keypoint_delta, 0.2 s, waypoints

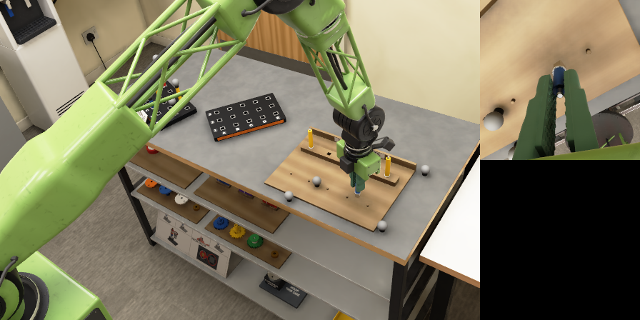R 159 984 897, 0 100 0, 51 0 -86, 11. Base. Camera 1034, -10 68 73, 99 15 0

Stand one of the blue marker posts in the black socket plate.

R486478518504501490495500510 B500500500
